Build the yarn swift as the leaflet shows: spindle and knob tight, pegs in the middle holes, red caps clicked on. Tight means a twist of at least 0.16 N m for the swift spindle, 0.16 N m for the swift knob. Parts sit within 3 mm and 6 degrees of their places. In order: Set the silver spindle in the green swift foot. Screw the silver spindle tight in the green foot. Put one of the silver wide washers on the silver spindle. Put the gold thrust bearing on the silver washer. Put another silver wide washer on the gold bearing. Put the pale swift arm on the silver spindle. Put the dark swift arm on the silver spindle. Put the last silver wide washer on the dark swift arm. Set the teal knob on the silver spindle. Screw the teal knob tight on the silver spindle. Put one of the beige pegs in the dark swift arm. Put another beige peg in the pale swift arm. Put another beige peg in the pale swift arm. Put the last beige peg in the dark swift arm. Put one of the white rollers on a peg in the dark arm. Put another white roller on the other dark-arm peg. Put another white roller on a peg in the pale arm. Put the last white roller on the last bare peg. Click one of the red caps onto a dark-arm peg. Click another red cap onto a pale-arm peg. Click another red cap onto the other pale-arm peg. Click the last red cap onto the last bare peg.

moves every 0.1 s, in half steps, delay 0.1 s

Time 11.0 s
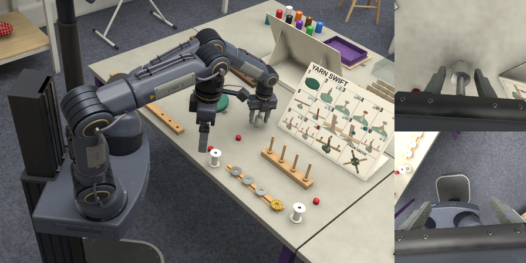C541 R520706482500600500492500400110e453659443 L586807621500600500599500516043e525704597

L496498500500500498465
hold
L498498500
hold
hold
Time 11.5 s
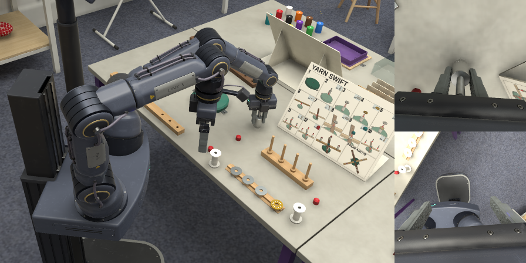C541 R520706482500600500492500400110e453659443 L586807621500600501599499516031e525704597

hold
L498486500500496500500
L496474504500490500500
L487466509500478500500
L479470514500468500500
L472476515500462500500
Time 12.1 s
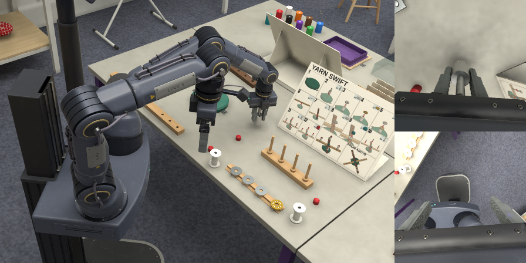C541 R521706482500600500492500400110e453659443 L584802622500600500596500526031e523700597

L470482517500462500500
L470486519500462500500
L470490521500462500500
L470492519500462500500
L470490519500460500500
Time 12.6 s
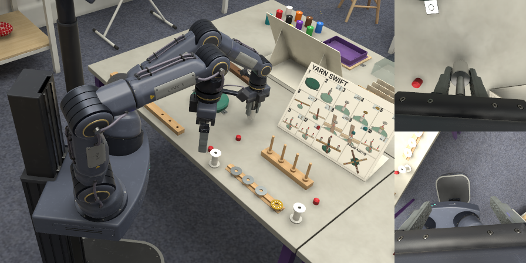C541 R520706482500600500492500400110e453659443 L577799627500600500582500557031e520695597

L470490521500460500500
L468492521500462500500
L468492523500462500500
L470492521500460500500
L470490521502460500500
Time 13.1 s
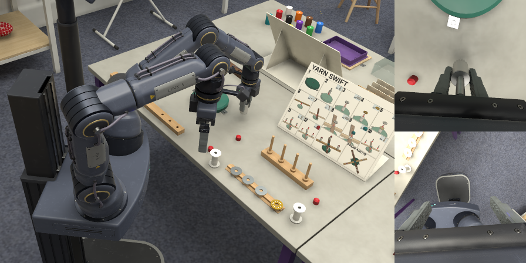C541 R520706482500600500492500400110e453659443 L570798633500600500557500582031e517692598

L472490519502462500500e489490507
L470490519500462500500e489490509
L468492521500462500500
L468490521500462500500
L470492519500462500500
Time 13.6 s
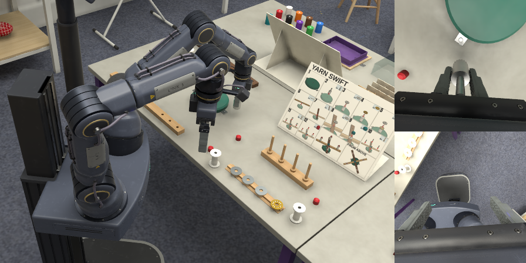C541 R520706482500600500492500400110e453659443 L563796638500600500529500596031e515689599

L470492519500462500500
L468492521500460500500
L468490521500460500500
L468492521500460500500
L468492521500462500500
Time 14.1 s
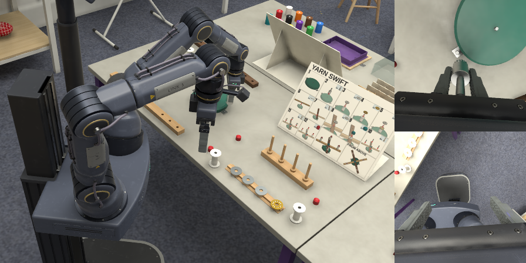C541 R520706482500600500492500400110e453659443 L556795643500600500494500600031e513687599

L468494521500462500500
L468492521500462500500
L470492519500462500500
L470490521502462500500
L470492519502462500500
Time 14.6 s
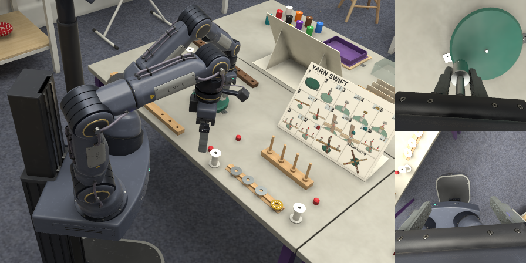C541 R520706482500600500492500400110e453659443 L548794649500600500461500592031e511686600

L468492519500462500500
L466492521500460500500
L468492523500460500500
L468494523500462500500
L470498521500464500500e510510497
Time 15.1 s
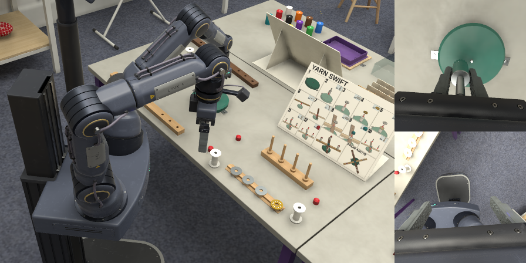C541 R520706482500600500492500400110e453659443 L540792655500600500429500571031e510685601

L472504519500468500500e519518492
L485514509500480500500e523522492
L492520503500490500500e520520496
L496514500
hold
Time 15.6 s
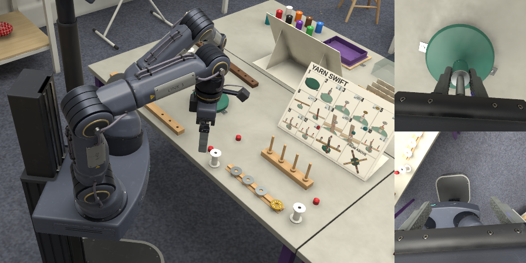C541 R521706482500600500492500400110e453659443 L536795658500600500417500556031e514689600

hold
hold
L500498498
L502502500
L502506500
L500510500
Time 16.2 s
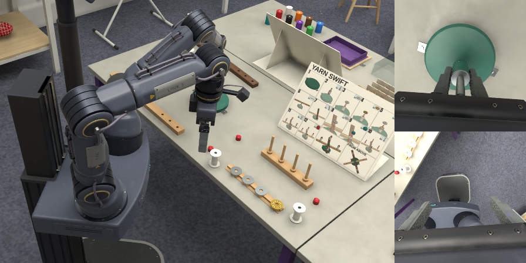C541 R520706482500600500492500400110e453658443 L536796659500600500417500556031e515690600

L498512498
L498512498
L498510496
L498510498
hold
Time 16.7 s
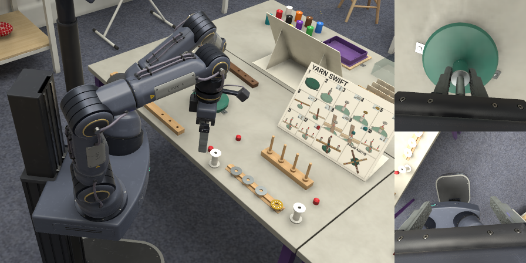C541 R521706482500600500492500400110e453658443 L536800659500600500417500556032e516692601

hold
L496502496500542500500
L496502496500586500500
L496502496500608500500
L496502496500610500500
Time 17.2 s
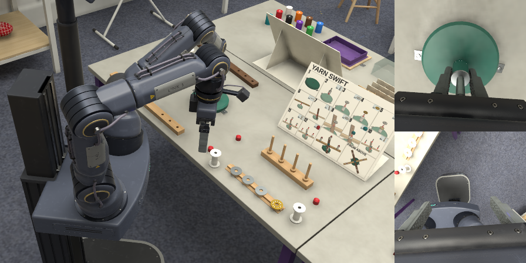C541 R520706482500600500492500400110e453658443 L536800659500600500436500577031e514691603

L496502498500610500500
L496502498500610500500
L496502498500612500500
L496500498500612500500
L496500498500610500500
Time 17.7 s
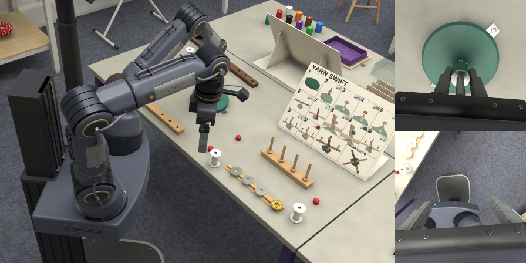C541 R520706482500600500492500400110e453658443 L536800658500600500535500594031e506688610

L496500498500612500500
L496500500500610500500
L496500500500612500500
L496500500500610500500
L496500500500608500500
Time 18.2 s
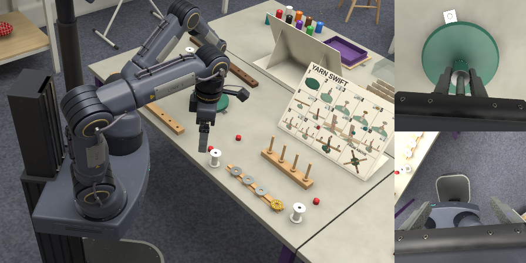C541 R520706482500600500492500400110e453658443 L536800658500600500597500523031e500686616

L496500500500608500500
L498500500500610500500
L498500500500608500500
L498502500500610500500
L498500500500608500500
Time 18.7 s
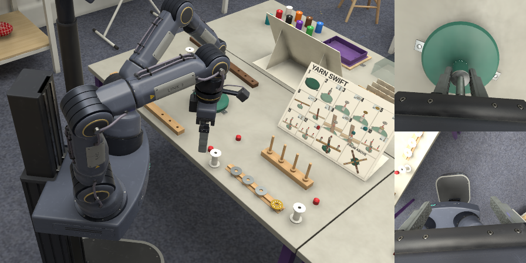C541 R520706482500600500492500400110e453658443 L536800659500600500580500440031e495686620

L498500500500608498500
L498500500500610498500
L500500500500610500500
L500500500500610500500
L500502498500610500500
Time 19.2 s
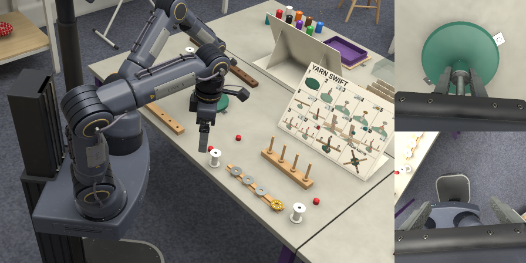C541 R520706482500600500492500400110e453658443 L536800659500600500486500401031e489688626

L500502498500610500500
L500502498500608500500
L500502496500610500500
L500500496500610500500e478514522
L500500496500610500500
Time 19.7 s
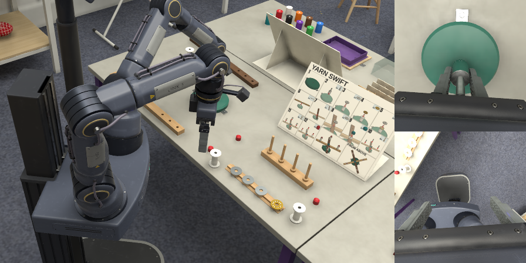C541 R521706482500600500492500400110e453659443 L536800659500600500411500455031e484690631

L500500496500612500500
L498500496500610500500
L498500496500610500500
L498500496500610500500
L498500496500604500515
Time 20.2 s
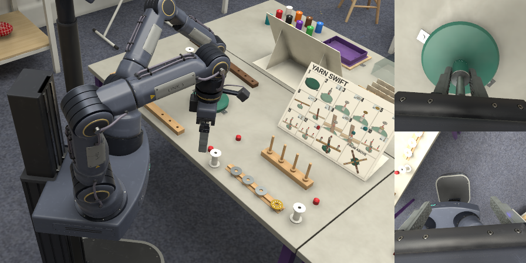C541 R521706482500600500492500400110e453659443 L536800659500600500408500540031e480692634

L498500496500566500511
hold
hold
hold
hold
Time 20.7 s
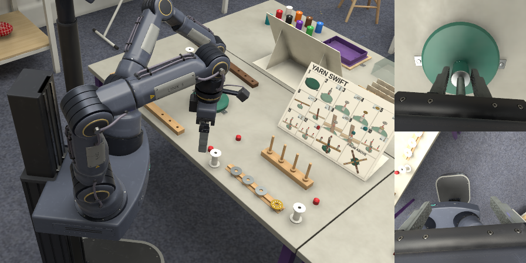C541 R520706482500600500492500400110e453659443 L536801659500600500438500579042e478694636

hold
hold
L496496498500454500500
L494496497500410500500
L496496496500386500500
L498498498500384500500
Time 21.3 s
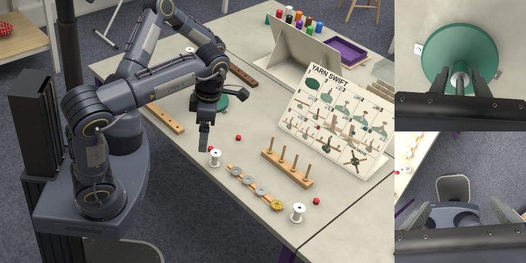C541 R520706482500600500492500400110e453659443 L536801658500600500412500548042e479693635

L498498500500386500500
L498498500500384500500
L498498498500384500500
L498498498500384500500
L498498498500386500500
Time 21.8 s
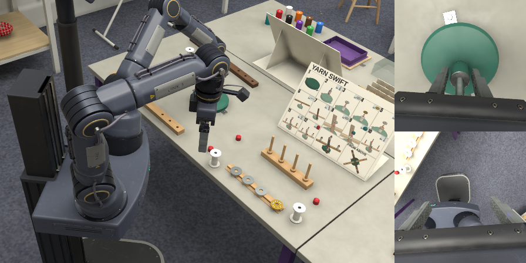C541 R520706482500600500492500400110e453659443 L536801659500600499419500442042e485689629

L498498498500384500500e515494485
L498498498500384500500
L496498498500382500500
L498496498500386500500
L498496498500386500500
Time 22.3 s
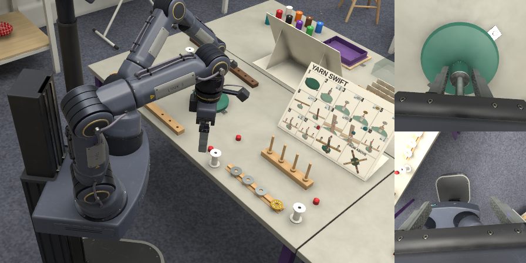C541 R520706482500600500492500400110e453659443 L536801659501600500508500400042e490687625

L498498500500384500500
L498500500500384500500
L498498500500384500500
L498496498500384500500
L498496498500382500500
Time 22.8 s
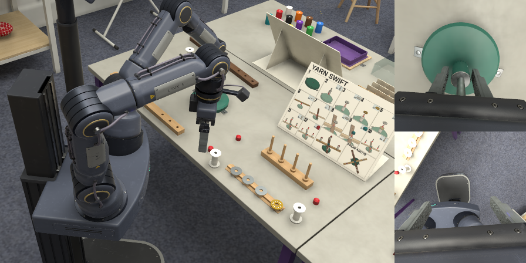C541 R521706482500600500492500400110e453659443 L536800659501600500590500456042e496686619

L498498498500386500500
L498498498500384500500
L498498498500384500500
L498498498500386500500
L498498500500384500500
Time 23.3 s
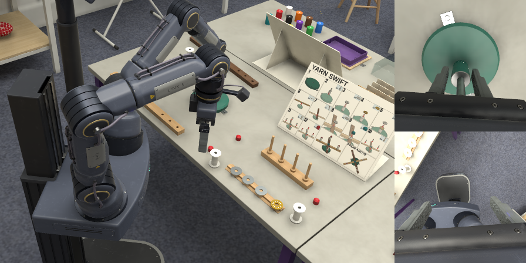C541 R520706482500600500492500400110e453659443 L536800659500600500585500553042e503687613

L498498500500382500500
L498498498500386500500
L498498498500386500500
L498498498500384500500e522508478
L498498500502384500500
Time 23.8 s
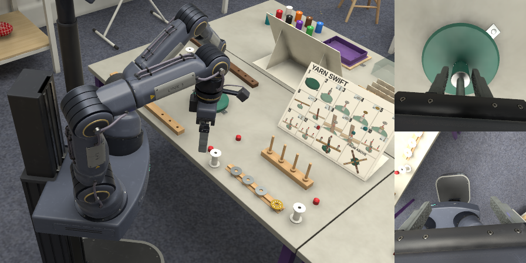C541 R521706482500600500492500400110e453659443 L536800659500600500509500600042e508688608

L498498500502384500500
L498498498500384500500
L498496498500392500500
L498496498500428500500
hold
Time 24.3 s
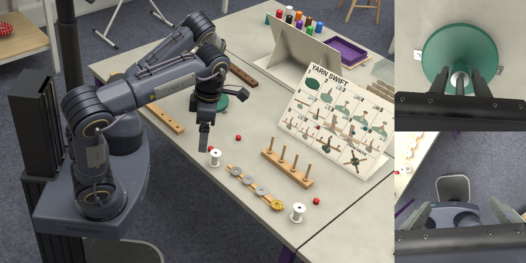C541 R521706482500600500492500400110e453659443 L536800658500600500420500560042e515692601

hold
L498500500500500500460
L498500500500500500460
L498498500500500500460
hold
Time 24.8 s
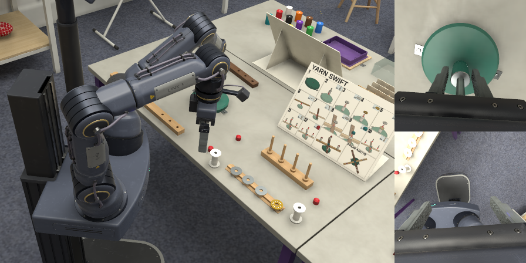C541 R520706482500600500492500400110e453659443 L536800659499600499419500558042e516692601

hold
L498498498502500498468
hold
L498498498500500500500
hold
hold
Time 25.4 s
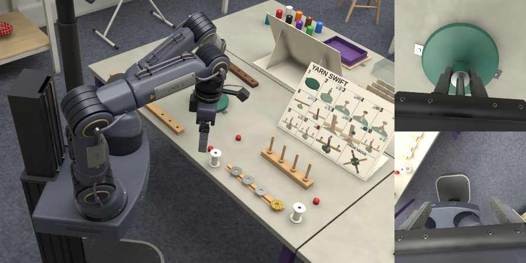C541 R520706482500600500492500400110e453659443 L536800659500600500419500558031e516692601

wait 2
L498498498500546500500
L498498498500592500500
L498498498500616500500
L498498498500616500500
L498498498500616500500
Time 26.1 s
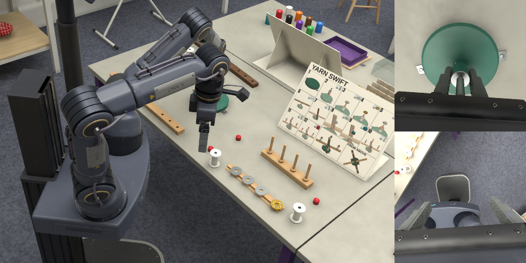C541 R520706482500600500492500400110e453659443 L536800659500600500477500597031e511689606

L498498498500616500500
L498498500500614500500
L498498498500616500500
L498498498500614500500
L498498498500614500500
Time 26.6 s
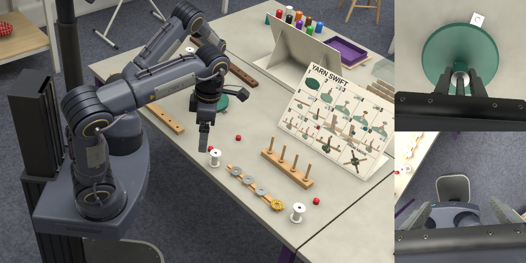C541 R520706482500600500492500400110e453659443 L536800659500600500572500570031e504687612

L498498498500614500500
L498498498500616500500
L498500498500616500500
L498500498500616500500
L498500498500614500500
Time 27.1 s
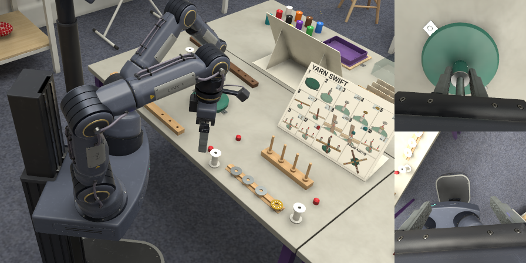C541 R520706482500600500492500400110e453659443 L536800659500600500597500476031e498687618

L496500498500616500500
L496500498500616500500
L496500498500616500500
L496500498500616500500
L496498498500614500500
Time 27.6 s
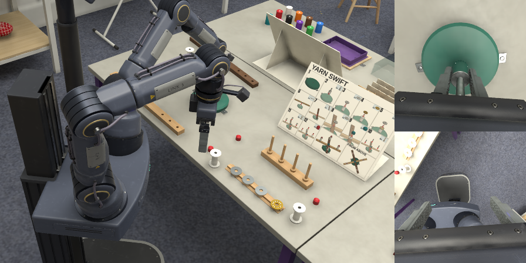C541 R521706482500600500492500400110e453659443 L536800659500600500530500405031e492687623

L496498498500616500500
L496498498500614500500
L496498498500616500500e473508526
L496498498500616500500
L496498498500618500500
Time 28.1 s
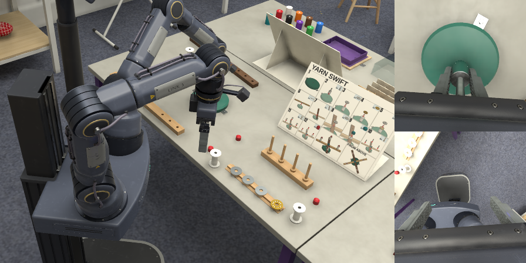C541 R521706482500600500492500400110e453659443 L536800659500600500442500419031e487688628

L498498496500616500500
L498500496500616500500
L496500496500616500500
L496500496500616500500
L496500496500614500500
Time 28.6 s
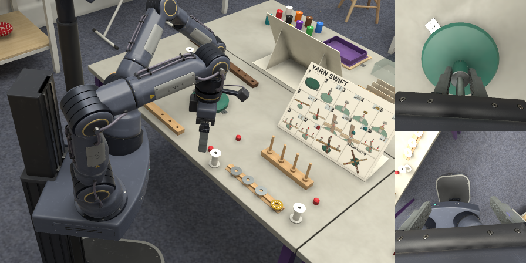C541 R520706482500600500492500400110e453658443 L536801659500600500400500508031e482691633

L496500496500614500500
L496502496500608500514
L496502496500572500511
hold
L498502496500504500500
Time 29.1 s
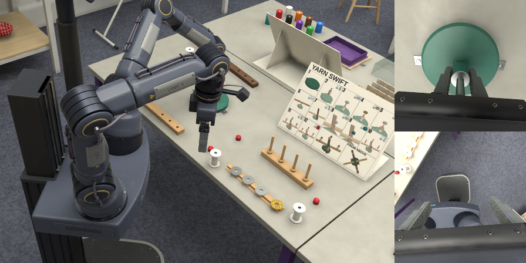C541 R520706482500600500492500400110e453658443 L536801659500600500438500578031e478694636

hold
L498498498
hold
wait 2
L498498498500454500500
L498498498500410500500
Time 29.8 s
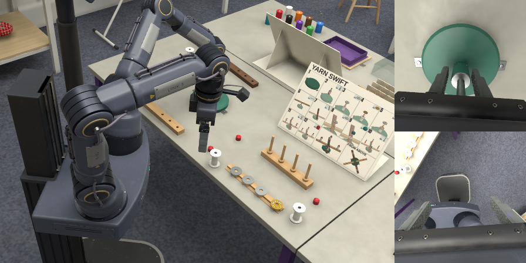C541 R520706482500600500492500400110e453658443 L536801658500600500430500571042e478694636

L500498498500386500500
L498498500500384500500
L498496500500384500500
L498496500500386500500
L498496498500384500500
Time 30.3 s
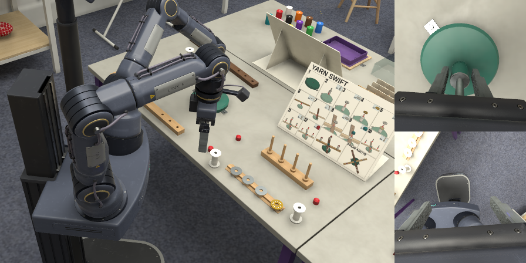C541 R520706482500600500492500400110e453658443 L536801658500600500401500488042e483691632

L498498498500386500500e515492485
L498498498500386500500
L498498500500382500500
L498498498500384500500
L498498498500384500500
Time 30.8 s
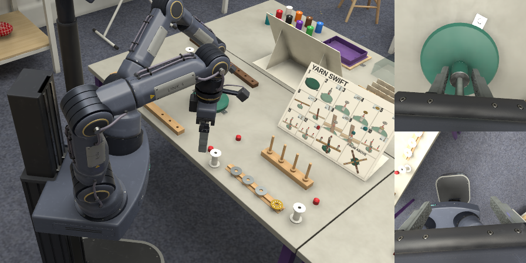C541 R520706482500600500492500400110e453658443 L536801659500600499458500409042e487689628

L498498498500384500500
L498496500500386500500
L498496500500386500500
L498496500500382500500
L498496498500386500500
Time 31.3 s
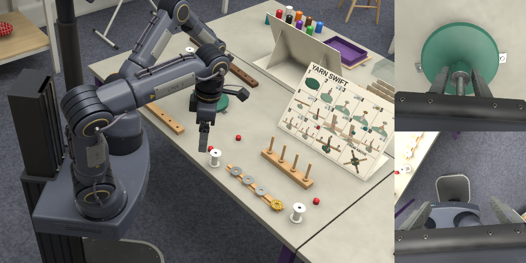C541 R520706482500600500492500400110e453658443 L536801659501600500565500424042e494687622

L498498498500386500500
L498498498500386500500
L498498498500386500500
L498498498500386500500
L498498500500382500500
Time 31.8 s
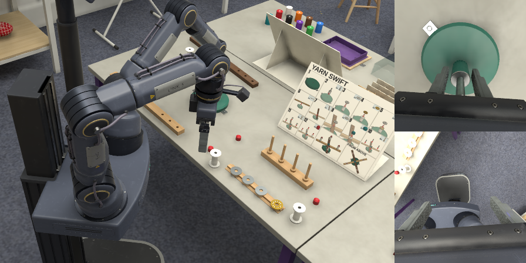C541 R520706482500600500492500400110e453658443 L536801659500600500600500505042e499686617

L498498500500384500500
L498498498500386500500e520504482
L498498498500384500500
L496498498500384500500
L498498498500384500500
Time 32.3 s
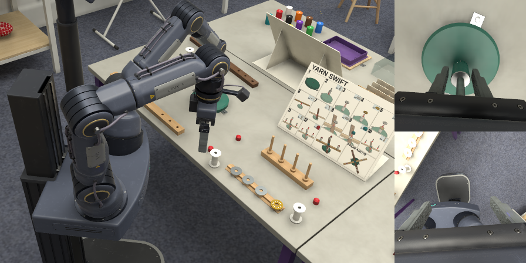C541 R520706482500600500492500400110e453658443 L536801659500600500538500592042e507688610

L498496498500384500500
L498496500502382500500
L498498500502384500500
L498500498500386500500
L496498498500390500500
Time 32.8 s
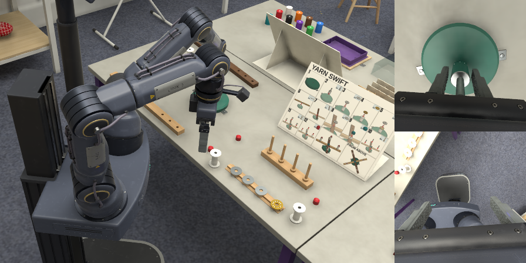C541 R520706482500600500492500400110e453658443 L536801659499600500449500586042e512690605

L498498498500430500500
hold
L498498500500496500500
L496498500500500500460
L496498500500500500460
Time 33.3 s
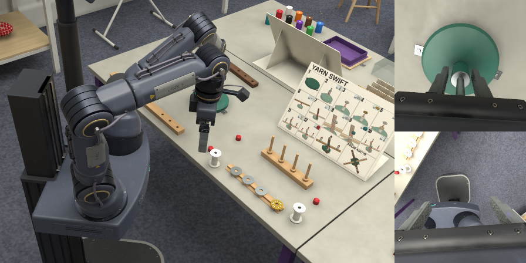C541 R520706482500600500492500400110e453658443 L536800658500600499419500558042e516692602

L498498498500500500460
hold
L498498500502502500469
hold
hold
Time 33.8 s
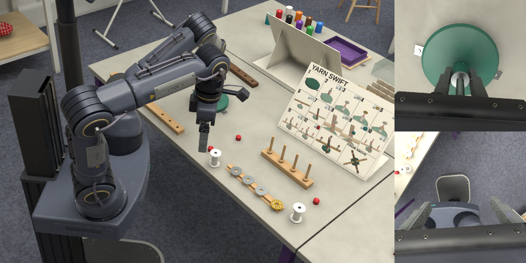C541 R520706482500600500492500400110e453658443 L536801658500600500419500559031e516692602

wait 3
L498498500500544500500
L498500500500590500500
L498500500502614500500
L498500500500616500500
L500500498500616498500
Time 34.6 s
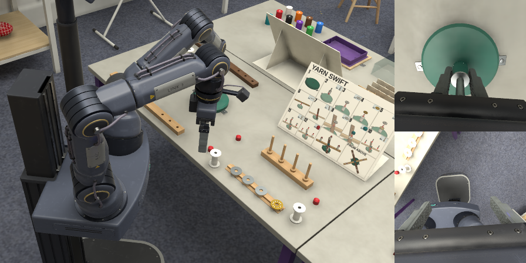C541 R520706482500600500492500400110e453658443 L536801658499600500457500590031e512690605

L500500498500616498500
L500500498500616498500
L500500496500616498500
L500500496500616498500
L498500496500618500500
